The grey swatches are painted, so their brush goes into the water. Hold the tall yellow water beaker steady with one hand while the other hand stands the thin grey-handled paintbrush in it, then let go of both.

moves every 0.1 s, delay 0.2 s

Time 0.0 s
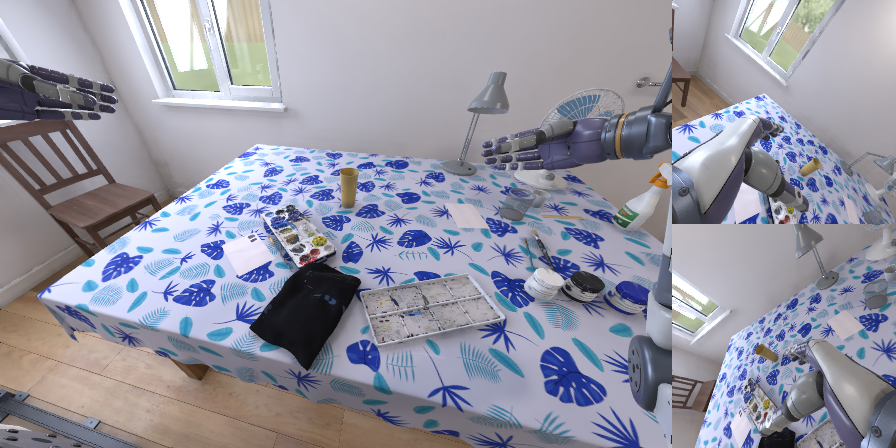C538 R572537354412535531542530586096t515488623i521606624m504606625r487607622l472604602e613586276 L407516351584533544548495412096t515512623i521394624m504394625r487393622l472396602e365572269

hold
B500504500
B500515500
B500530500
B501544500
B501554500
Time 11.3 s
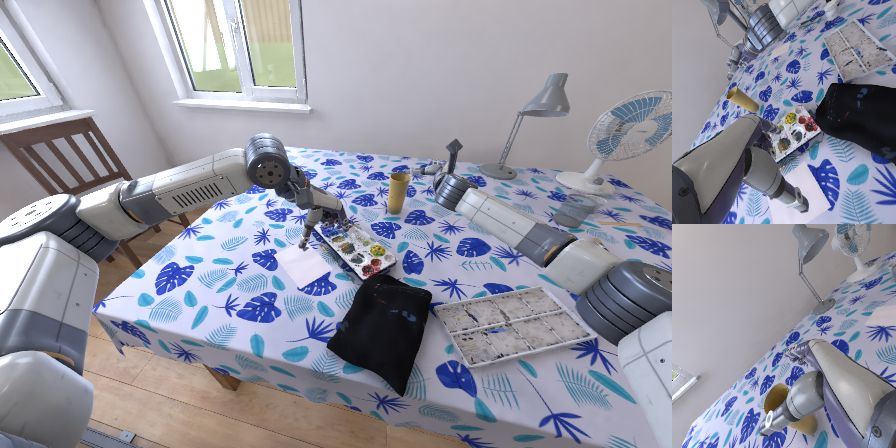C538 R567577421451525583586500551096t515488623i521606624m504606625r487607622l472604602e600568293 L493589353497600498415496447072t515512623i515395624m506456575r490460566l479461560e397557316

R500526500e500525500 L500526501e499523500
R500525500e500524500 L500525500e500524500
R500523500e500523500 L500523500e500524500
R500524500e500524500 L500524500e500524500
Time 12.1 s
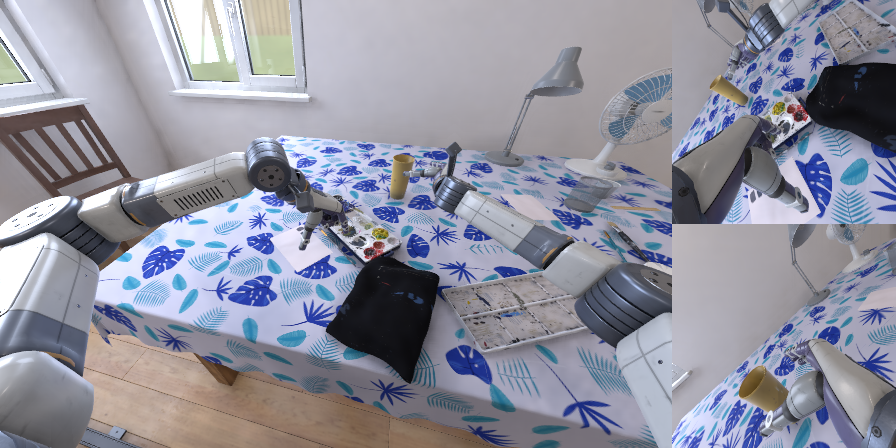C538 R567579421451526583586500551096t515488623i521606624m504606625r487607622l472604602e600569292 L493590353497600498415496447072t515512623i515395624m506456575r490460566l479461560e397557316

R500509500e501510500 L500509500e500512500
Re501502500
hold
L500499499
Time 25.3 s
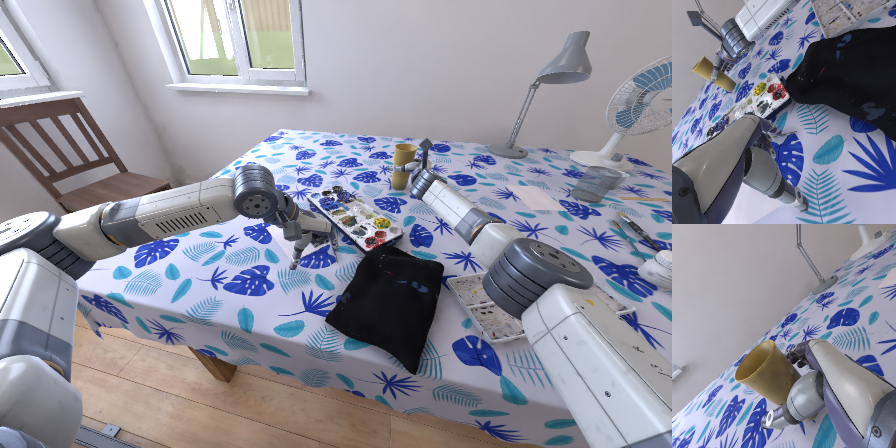C538 R558582438452527583586500550086t515497624i521597626m504598625r488598622l472599605e571568304 L488599347497600498416496445067t515510624i515400625m506456575r490460566l479461560e390561311

Rt500512500i500488500m500488500r500488500l501491503 L513502506501511499500t500490494i501513485
Rt500502500i500499500m500501500r500495500l500491502 L514503506501511499500t500488487i501511488
Rt500504500i500501500m500502500 L513504506500511499500t500488484i501510495
Rt500507500i500501500r500502500 L513505506500511499500t501489488i501509499
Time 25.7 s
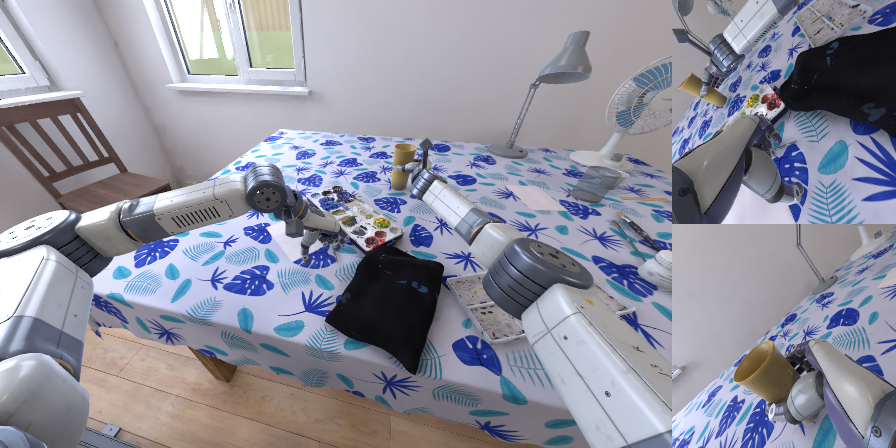C538 R558582438452527583586500550060t515509625i521584626m504584626r488582622l473588609e571568304 L493600349498600499409498459040t515494621i516422610m506456575r490460566l479461560e394562313

Rt500508500i500497500m500498500r500499500l500499499 L512507505501510499500t501488494i501511500
Ri500495500r500498500l500499499 L510509504501508499500t501490498i501505500
Rr500498500l500499500 L506509502500505499500t501489499i501505500
Rl500499500 L503509501500503499500
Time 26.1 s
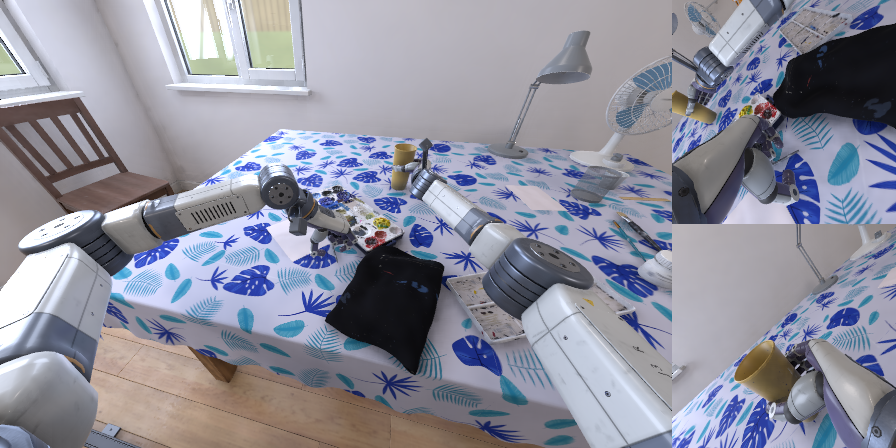C538 R558582438452527583586500550061t515511625i521586626m504586626r487583622l472584609e571568304 L499602351499600500404499473019t516479607i517434608m506456575r490460566l479461560e399564317

L501508501t501495500
L500506501t500504499i500503499m500500499r500500499
L500503500t500501500i500501500r500499500
Lt500502499i500501499r500499500
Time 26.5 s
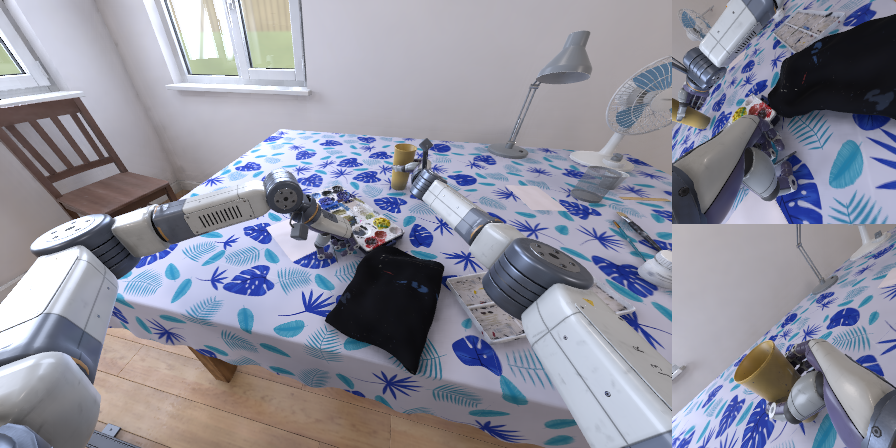C538 R558582438452527583586500550060t515510625i521586626m504586626r487583622l472582609e571568304 L500606352500600500403500477008t518470607i518437608m506456575r490460566l479461560e401566317

Lt500497499i500503499m500500498r500500498l500499498
Lt500497499m500500497r500500497l501500497
Li500504499m500500497l501499497
Lt500497499i500503499m500500497r500500497l501499497
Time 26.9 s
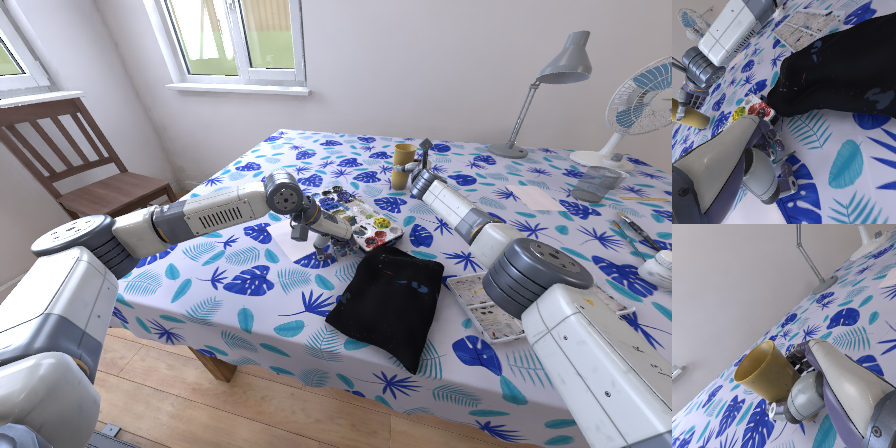C538 R558582438452527583586500550060t515510625i521586626m504586626r487583622l472582609e571568304 L500606352500600500403500477008t517471606i518439607m506457573r490459565l478461558e401567317

Li500503500m500500497r500500497
Lt500498500i500503500m500500497l500500498
Lt500498500m500500497r500500497l500500498
Li500503500m500500497
Lt500498500m500499498r500499498l500499498
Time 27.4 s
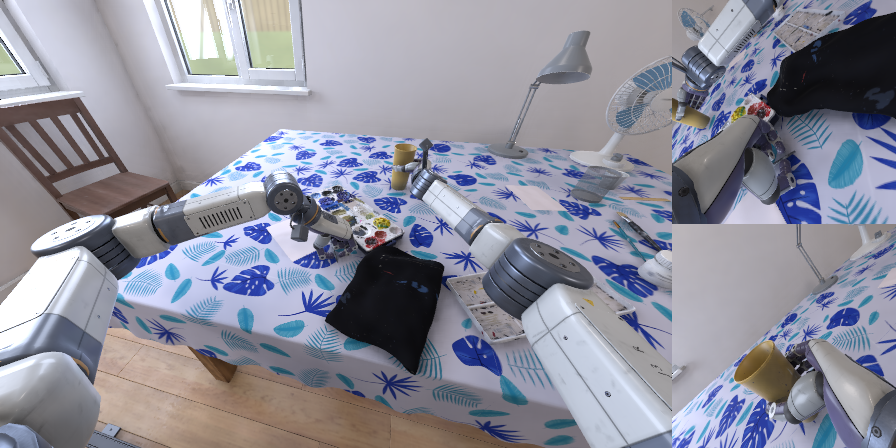C538 R558582438452527583586500550060t515510625i521586626m504586626r487583622l472582609e571568304 L500606352500600500403500477003t517467605i519443606m506457568r490459561l479460555e400567317

Lt500498500i500502500m500499498
Lt500498500i500502500r499499499l500499499
Lt500498500i500502500r499499499
Lt500498500i500503500
Lt500497500
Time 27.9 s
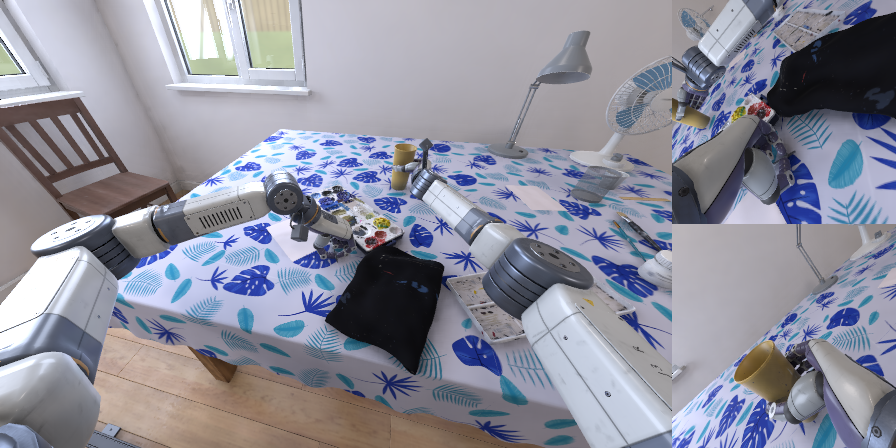C538 R558582438452527583586500550060t515510625i521586626m504586626r487583622l472582609e571568304 L500606352500600500403500477000t517464605i519446606m506456564r490459558l479459552e400567317

hold
Li500503499
Lt501497499
R500500499 L500498500
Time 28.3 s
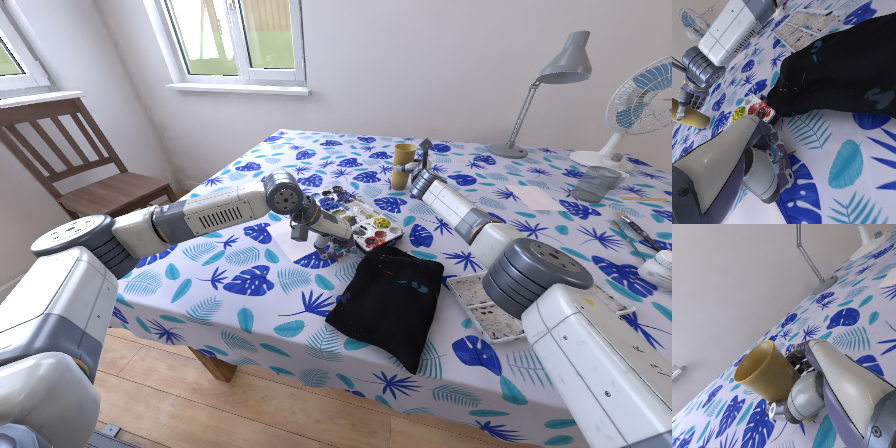C538 R558582438452527583586500550060t515510625i521586626m504586626r487583622l472582609e571568304 L500606352500600500403500477000t517463605i519448607m506456564r490458558l478459552e401567317

R499499497 L499496500
R498499494 L496493500
R498499491 L493490498i501504498
R498499490 L491485498
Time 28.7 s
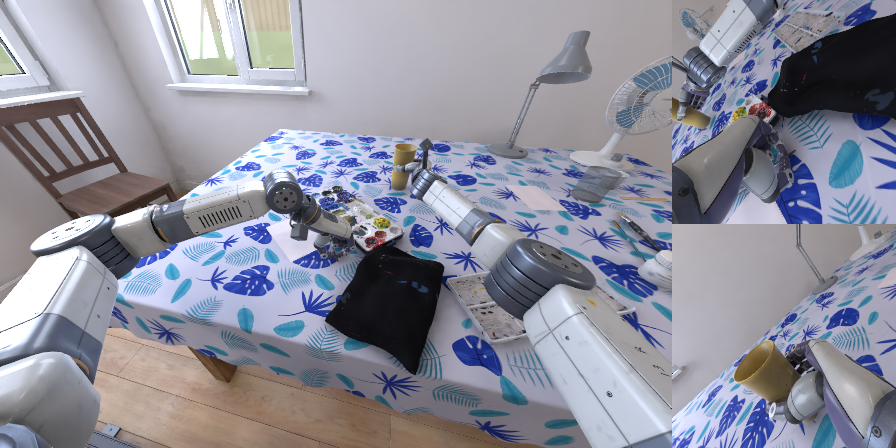C538 R558582437452527583586500550060t515510625i521586626m504586626r487583622l472582609e572568304 L500605351500600500403500477000t518463606i519448607m506456564r490458558l478459552e400566317

R497499490 L492480498
R497499491 L494474498
R497499491 L496471499
R498499490 L498480499
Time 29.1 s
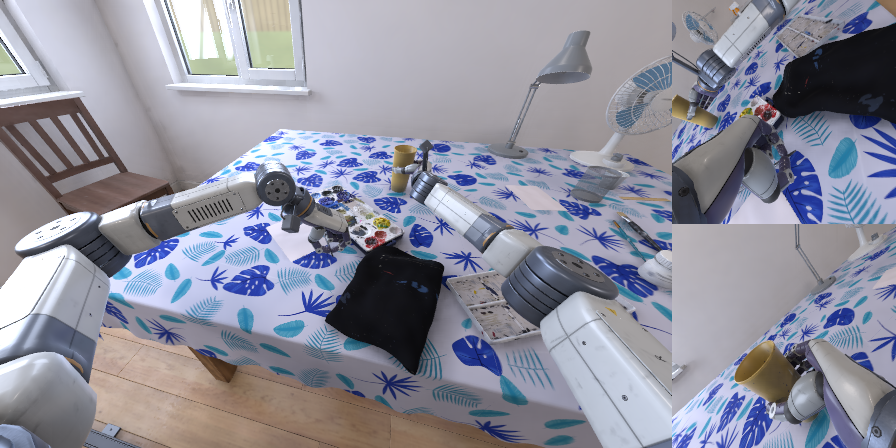C538 R557582434452527583587500550060t515510625i521586626m504586626r487583622l472582609e579571302 L497600351500600500403500477000t518463606i520448607m506456564r490458558l478459552e398564316

R497500490 L500491500
R498500492 L500499500
R498501494
hold
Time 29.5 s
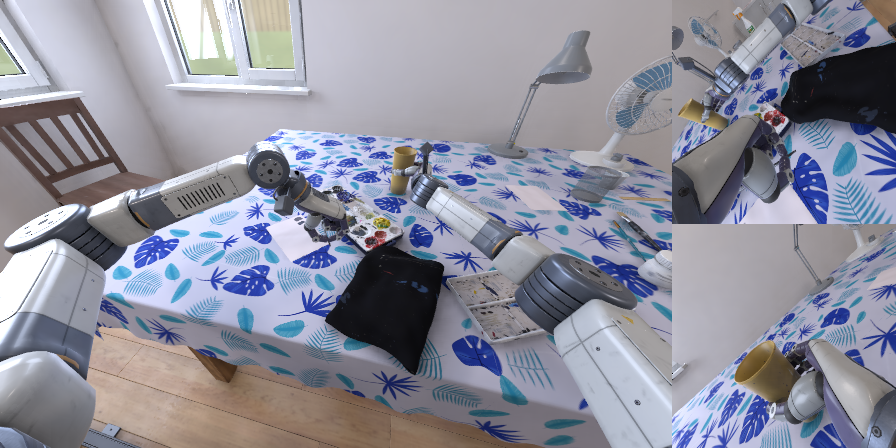C538 R556582430452527583587500550060t515510625i521586626m504586626r487583622l472582609e584572300 L495591351500600500403500477000t518463606i520448607m506456564r490458558l478459552e398561316

hold
hold
L504496506499498497500
L509490514498495493500
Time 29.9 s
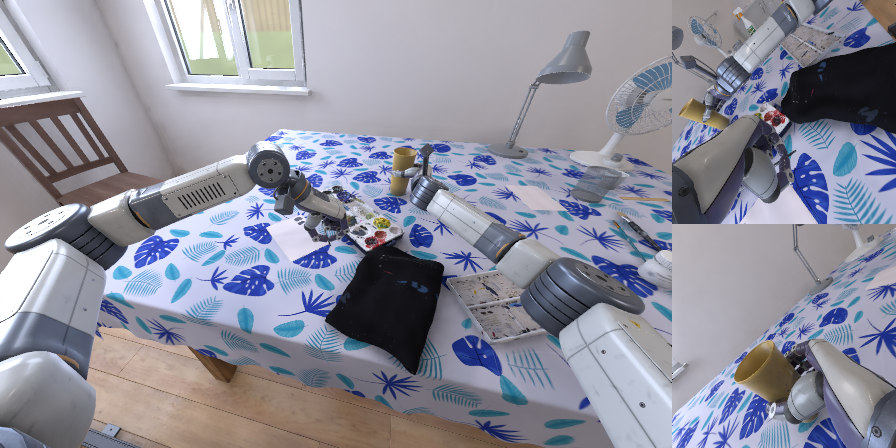C538 R556582428452527583586500550060t515510625i521586626m504586626r487583622l472582609e586573299 L496591351500600500403500477000t518463606i520448607m506456564r490458558l478459552e398561316

L514483522497493488500
L518478527497491485500e508502505
L519475530496490484500e510502506
L520473531496490483500e512502507
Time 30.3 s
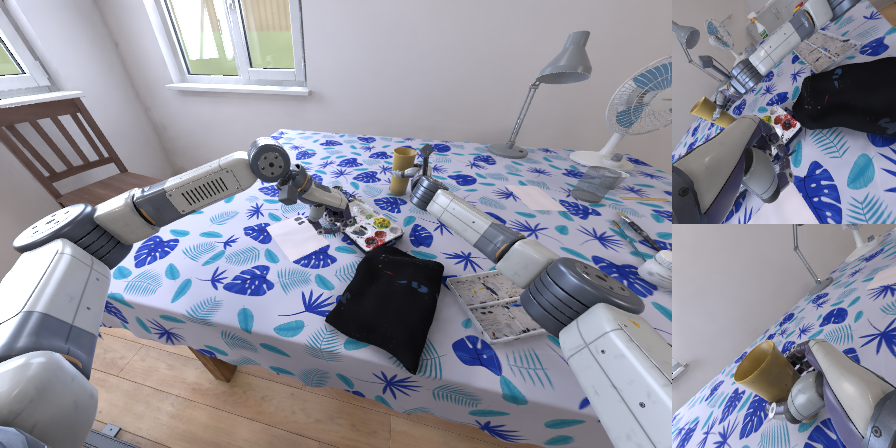C538 R555582428452527583586500550060t515510625i521586626m504586626r487583622l472582609e586573299 L499587356510599498405509471000t518463606i520448607m506456564r490458558l478459552e400562317

L520473530496490482500e511503506
L518473529496490482500
L517472529496491483500
L517472529496491483500
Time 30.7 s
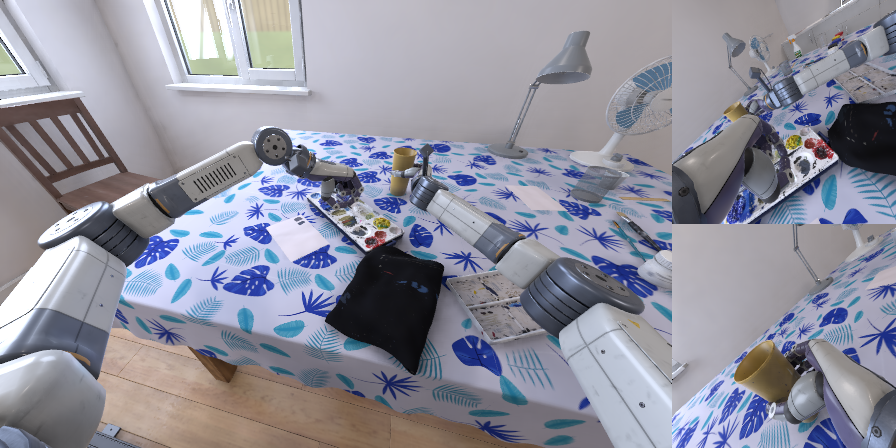C538 R555583428452527583586500550060t515510625i521586626m504586626r487583622l472582609e586573299 L509576368534594495414528457000t518463606i520448607m506456564r490458558l478459552e405563320

L517471528496491482500
L516470527496491482500
L516470527495492482500
L515470527495492482500
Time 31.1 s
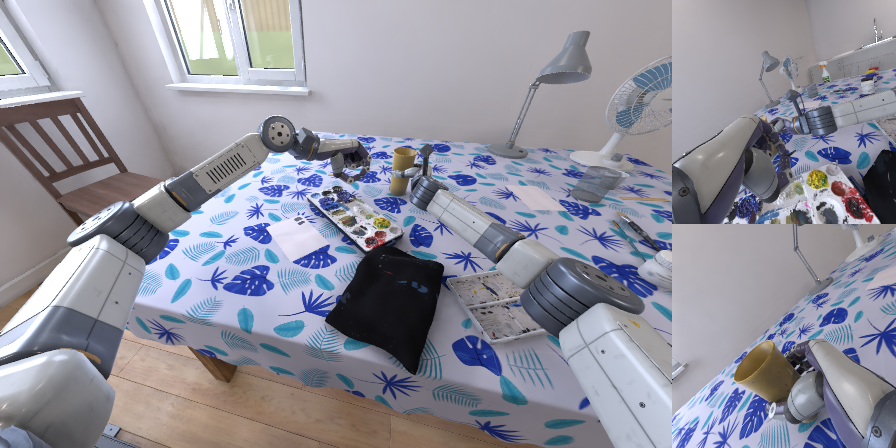C538 R555583428452527583586500550060t515510625i521586626m504586626r487583622l472582609e586573299 L517564380557582495430545444000t518463606i520448607m506456564r490458558l478459552e411564323

L514472526495492482500e517500506
L513472526495491482500e518500506
L513472525494492483500e519500505
L513473524494492483500
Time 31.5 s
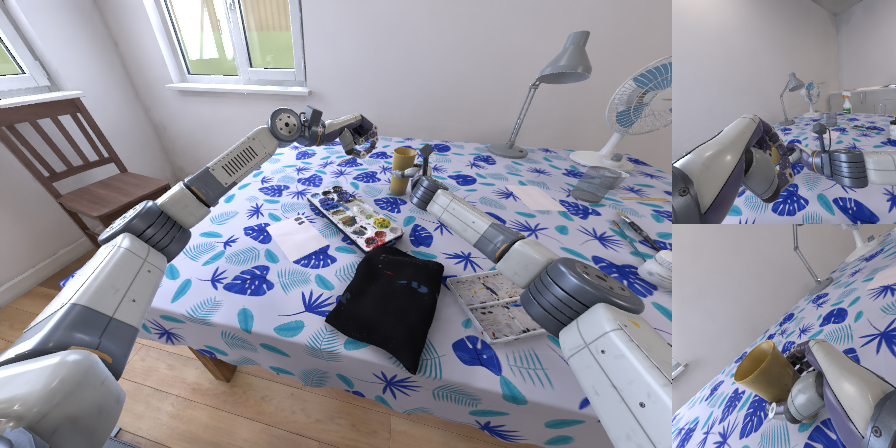C538 R555583428452527583586500550060t515510625i521586626m504586626r487583622l472582609e586573299 L523552390574567496448555435000t518463606i520448607m506456564r490458558l478459552e419565326

L512474523494492483500
L511475523494492482500
L511477523493492482500
L510479522493493482500
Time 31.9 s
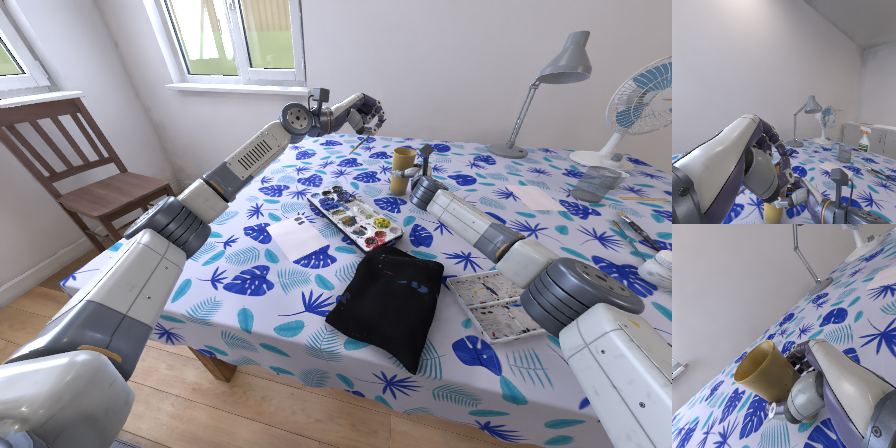C538 R555583428452527583586500550060t515510625i521586626m504586626r487583622l472582609e586573299 L530538402590543501473559424000t518463606i520448607m506456564r490458558l478459552e428565329

L510480521493493483500
L510482521492492483500
L510484520492492483500
L510486519491493483500
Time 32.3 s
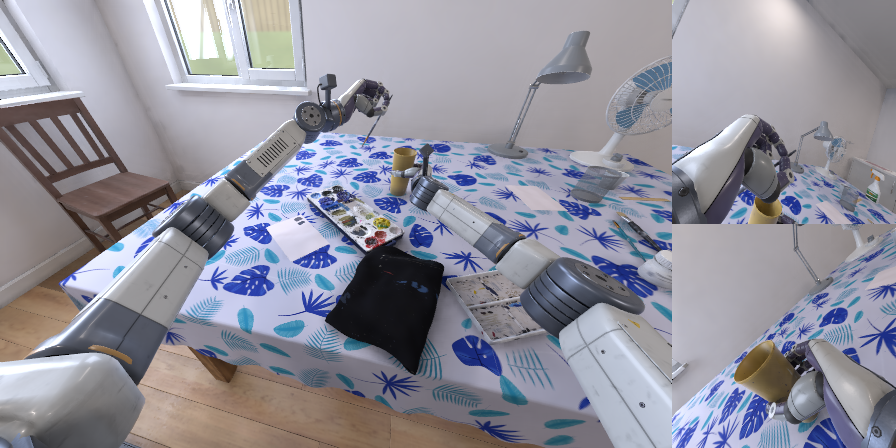C538 R556583428452527583586500550060t515510625i521586626m504586626r487583622l472582609e586573299 L534528412598520507496554416000t518463606i520448607m506456564r490458558l478459552e438566330

L510489518491493484500
L511491517491493484500
L510494516490492484500
L510496516490492484500
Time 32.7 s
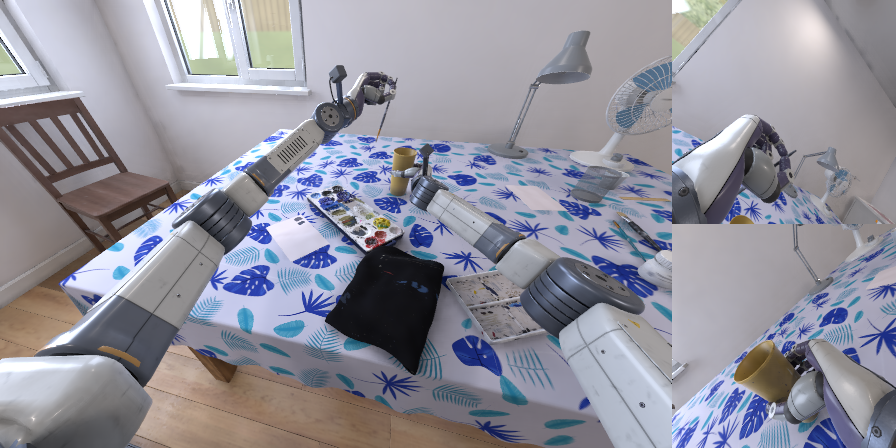C538 R556583428452527583586500550060t515510625i521586626m504586626r487583622l472582609e586573299 L539521420599497516516541410000t518463606i520448607m506456564r490458558l478459552e447561331

L508499516489492485500t499496498
L512504513489493486500
L512505510490493488500
L511505506491494490500
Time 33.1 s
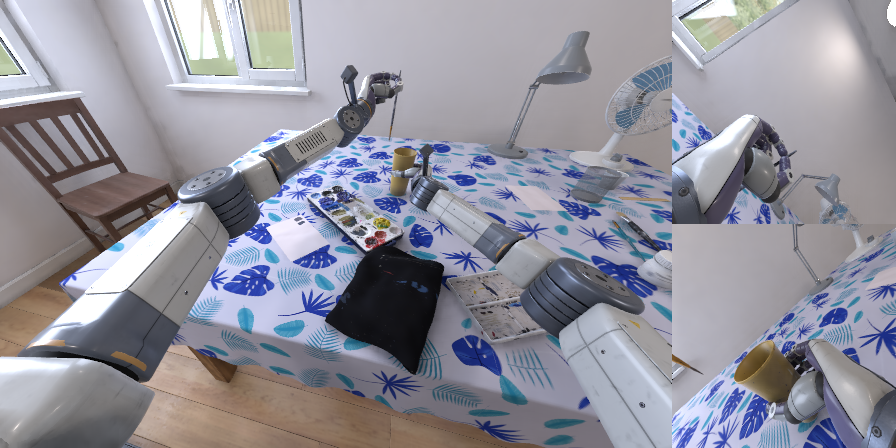C538 R556583428452527583586500550060t515510625i521586626m504586626r487583622l472582609e586573299 L542518427593478528533522408000t518463606i520448607m506456564r490458558l478459552e454551331

L508505504493496492500
L506504503495497494500
hold
hold
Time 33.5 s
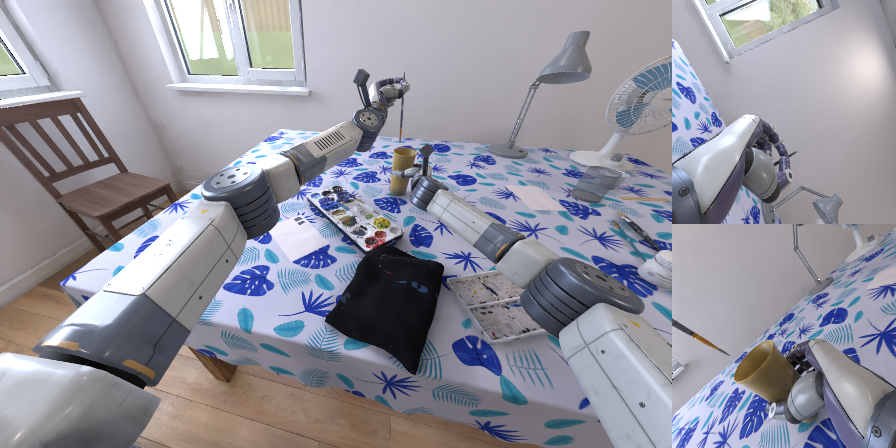C538 R555583428452527583586500550060t515510625i521586626m504586626r487582622l472582609e586573299 L546520430587469538542506409000t518463606i520448607m506456564r490458558l478459552e463550329

hold
hold
L498507501497499498500
L495517502494498497500
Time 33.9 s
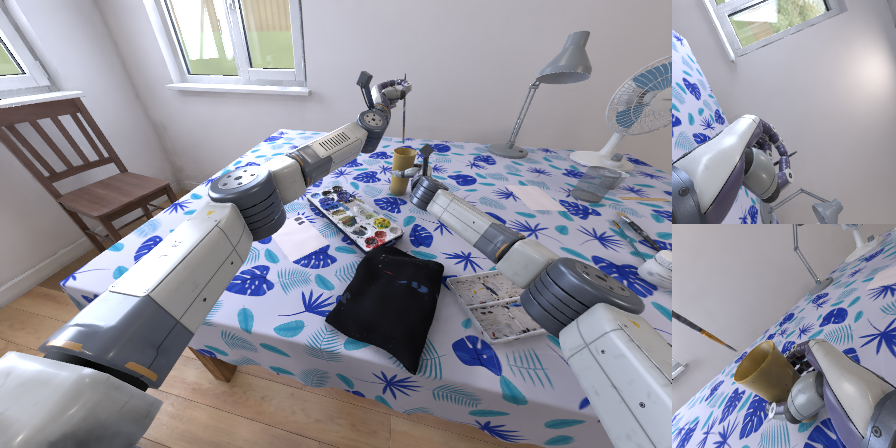C538 R556583428452527583586500550060t515510625i521586626m504586626r487583622l472582609e586573299 L547520431585467541544502410000t518463606i520448607m506456564r490458558l478459552e465551329

L495529503493498497500
L497538503494498498500e495516502
L501542502497499500500e498518499
L503543501499500502500e501519499
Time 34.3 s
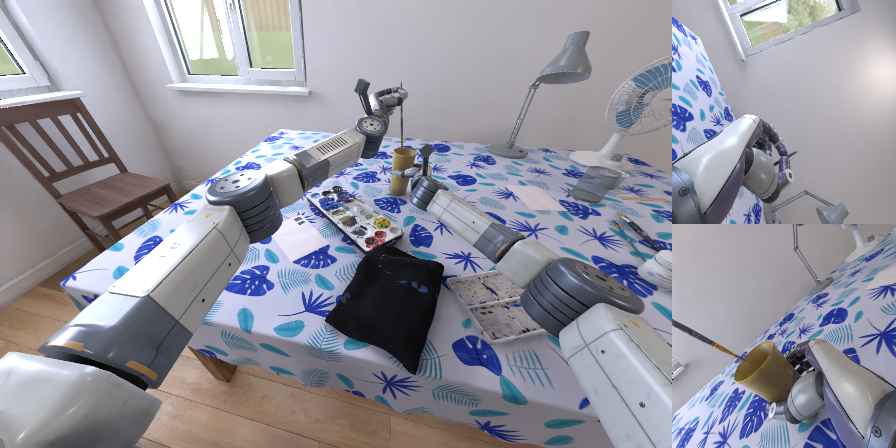C538 R556583428452527583586500550060t515510625i521586626m504586626r487583622l472582609e586573299 L545527432583467545546494411000t518463606i520448607m506456564r490458558l478459552e463553329

L505543500500500503500
L505542500501500503500
L504537500501500503500
L503532500500500503500
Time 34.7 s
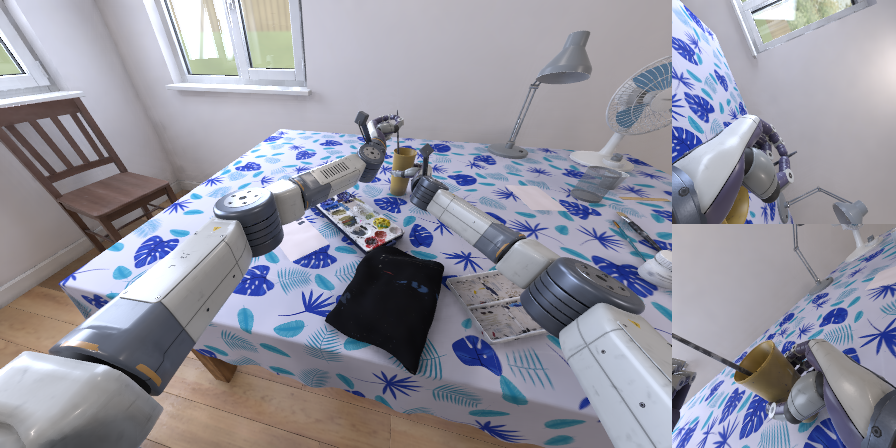C538 R556582428452527583586500550060t515510625i521586626m504586626r487582622l472582609e586573299 L546545432583470547547493412000t518463606i520448607m506456564r490458558l478459552e463562329

L502524500
L503518500500501501500
L502512500
L501507500500500501500
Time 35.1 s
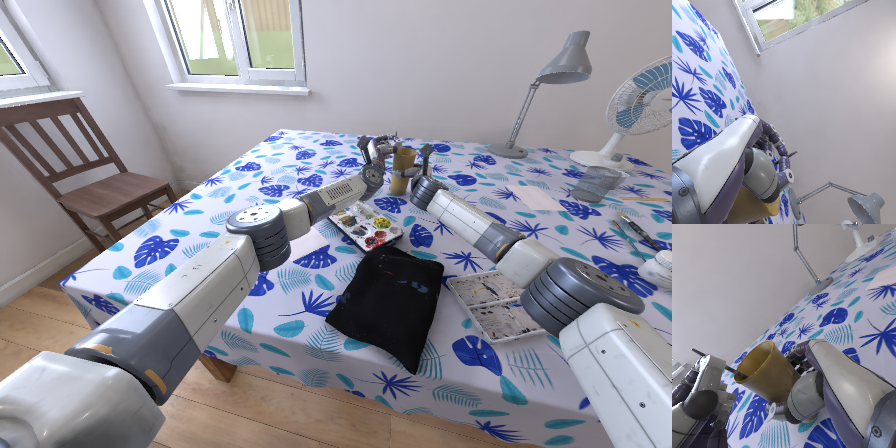C538 R556583428452527583586500550060t515510625i521586626m504586626r487583622l472582609e586573299 L547558432584472547547495412000t518463606i520448607m506456564r490458558l478459552e466569328

hold
L500501500
hold
hold
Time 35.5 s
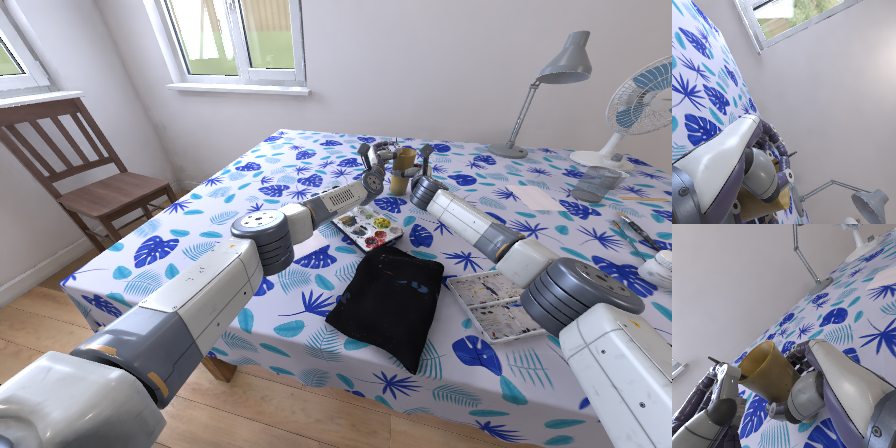C538 R556583428452527583586500550060t515510625i521586626m504586626r487582622l472582609e586573299 L548562432585473546547496412000t518463606i520448607m506456564r490458558l478459552e467570327

Lt500497499i500503499
Lt500499500i500501500
Lt500501500i500499500
Lt500504500i500497500
Lt500506500i500494500
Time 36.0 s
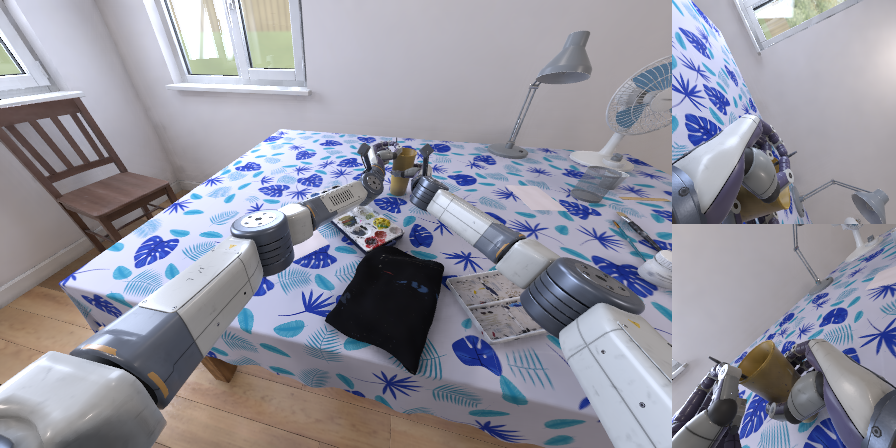C538 R556583428452527583586500550060t515510625i521586626m504586626r487582622l472582609e586573299 L548562432585473546547496412000t517463606i519448608m506456564r490458558l478459552e467570327

Lt500507500i499489500m500501504r500502503l500501503
Lt500504500m500501507r501503504
Li499494500m500501507r500501506
Lm500500506l500500502
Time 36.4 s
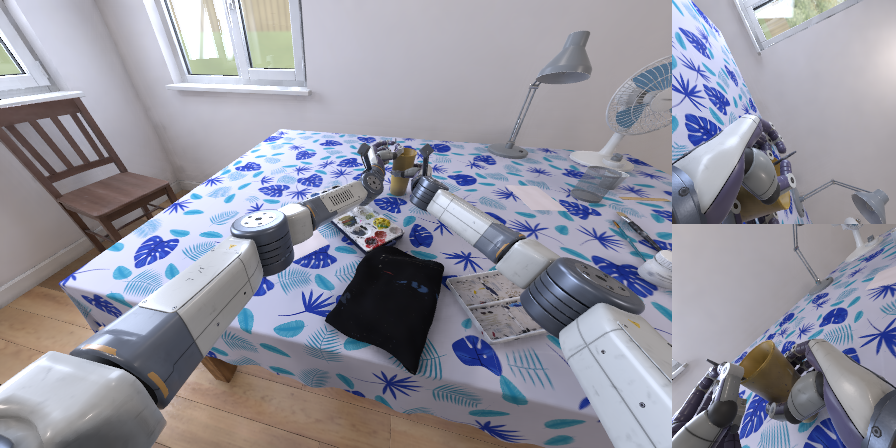C538 R556583428452527583586500550060t515510625i521586626m504586626r487582622l472582609e586573299 L548562432585473546547496412006t517469606i519440608m506456566r490459559l478459553e467570327

Li499499500r500499503
Lr500500502l500500502
Lr500500502
Lm500500501l500500502
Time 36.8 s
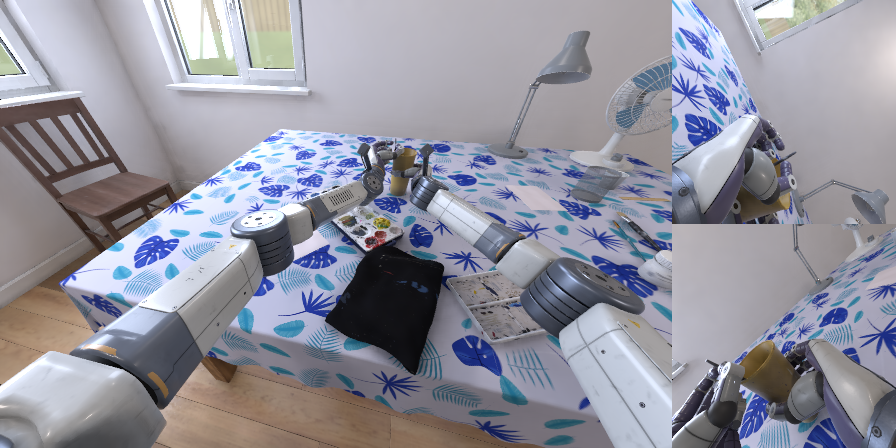C538 R556583428452527583586500550060t515510625i521586626m504586626r487582622l472582609e586573299 L548562432585473546547496412009t517470606i518436608m506457573r490460565l478460556e467570327

Rt500507500m500498500r500499500 L499500500
Rt500500501i500502501m500503500r500505501l500505499 L494497497
Rt500487500i500509501m500513500r500514501l500515497 L487494493e473498507
R500500499t500480499i500516500m500519500r500520500l500519494 L479489488501502502500l501501501e457494509
R501499498t500480498m500517500 L475485484501504504500
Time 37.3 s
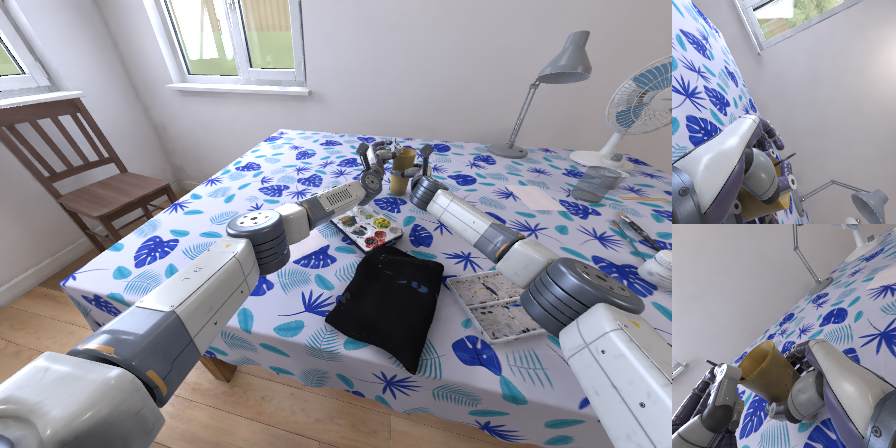C538 R555582428452527583586500550063t515509625i521587626m504587626r487585622l472585609e586573299 L546561431585473546547495412009t517470606i518436608m506457574r490460566l478460558e465570328

R505497492i500511498r500511499l500508496 L474481481502506506500
R509494483m500503499r500506499e524498490 L477480479503508508500
R516490473e536497483 L480482480503509509500
R519485466e541496478 L484486483502508508500
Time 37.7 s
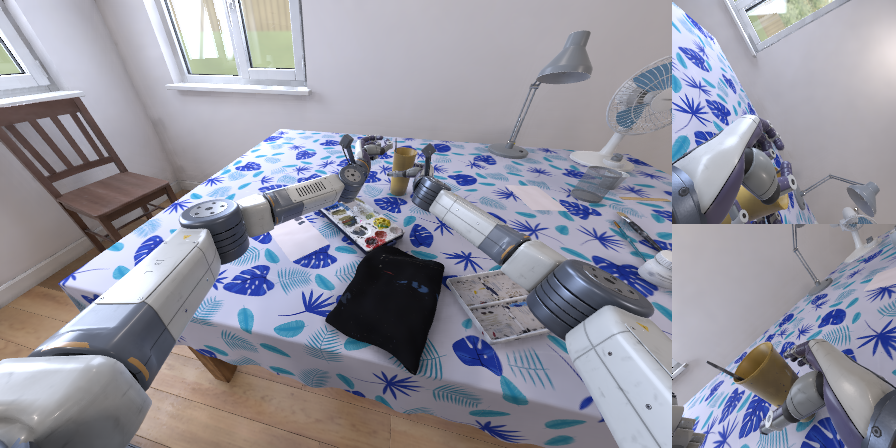C538 R557582426452527583586500550096t515489623i521603625m504606626r487605622l473601604e588573298 L537555424589478541542500409009t517470606i518436608m506457574r490460566l479461559e446567330

R518479464e540495475 L488489487502506506500
R514475466e534492477 L492492491502505504500
R510475472e526489482 L496497496
R508478477e520488486 L498499499500501501500
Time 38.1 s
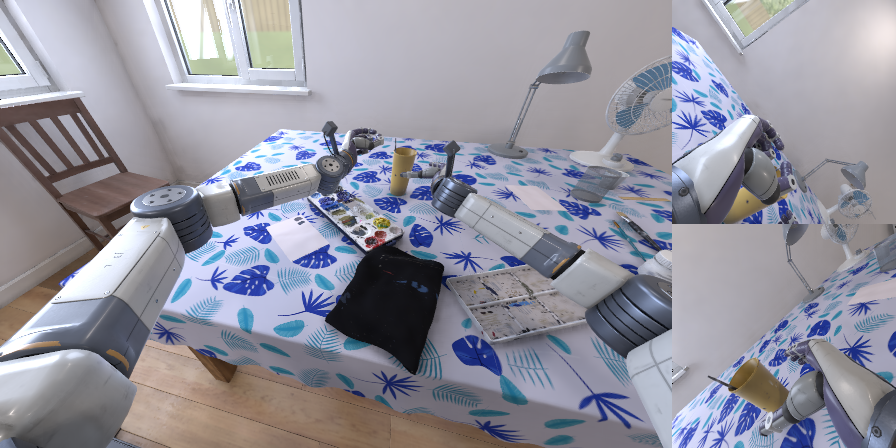C538 R564574412452527584587500550096t515488623i521606624m504606625r487607621l472604602e604572290 L531550417594486531532507406009t517470606i518436608m506457574r490460566l479461559e431560330

R505482483
R504487488
R502494494
R501498498
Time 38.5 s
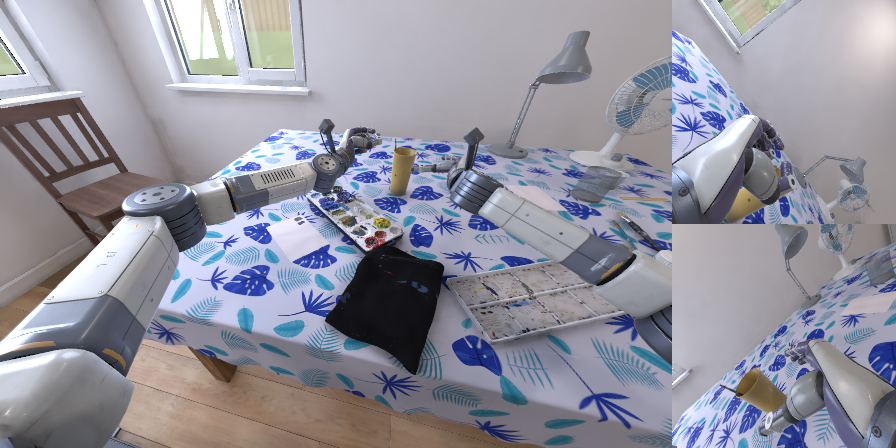C538 R567566403452527583587500550096t515488623i521606624m504606625r487607621l472604602e613568283 L530550417595488530531507405009t517470606i518436608m506457574r490460566l479461559e428558329

hold
hold
hold
hold
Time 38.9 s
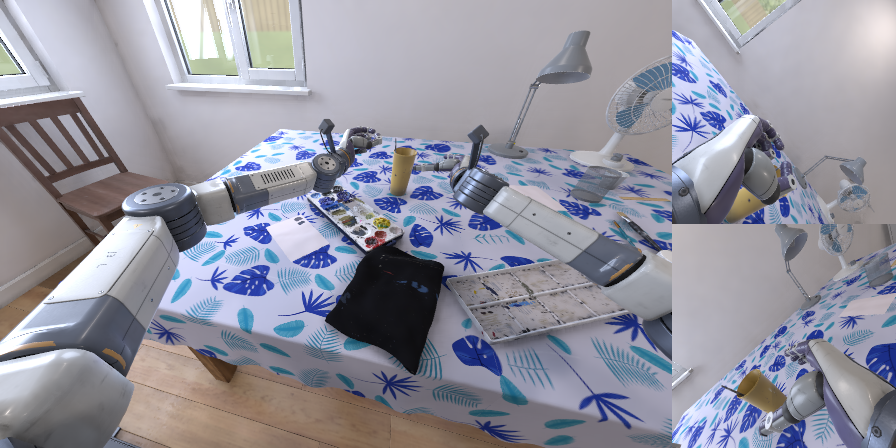C538 R567565402452527583586500550096t515488623i521606624m504606625r487607621l472604602e614567282 L530550417595488530531507405009t517470606i518436608m506457574r490460566l479461559e428558329

hold
hold
hold
hold
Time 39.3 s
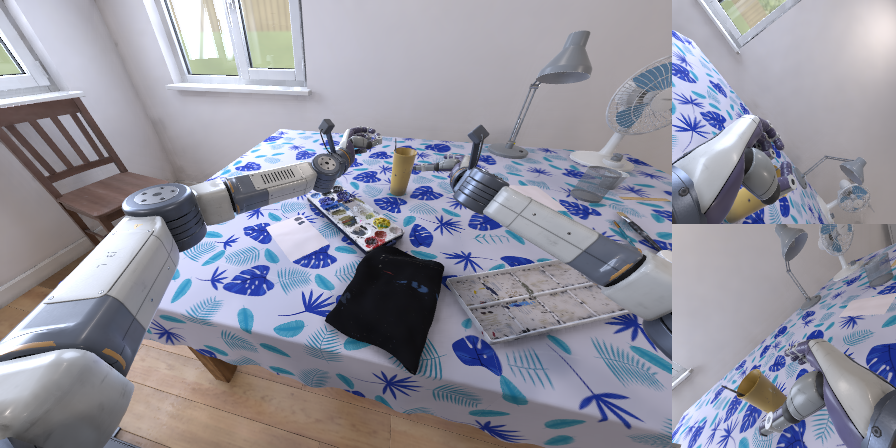C538 R567565402452527583586500550096t515488623i521606624m504606625r487607621l472604602e614567282 L530550417595488530531507405009t517470606i518436608m506457574r490460566l479461559e428559329

hold
hold
hold
hold
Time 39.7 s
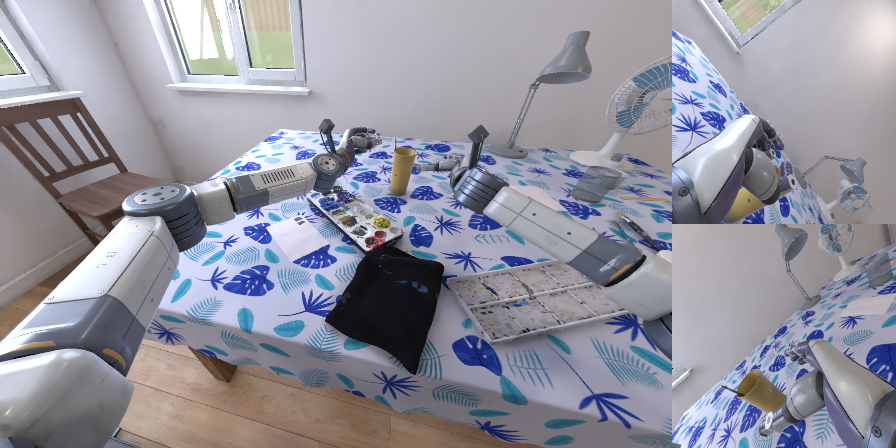C538 R567565402452527583586500550096t515488623i521606624m504606625r487607621l472604602e614567282 L530550417595488530531507405009t517470606i518436608m506457574r490460566l479461559e428559329

done
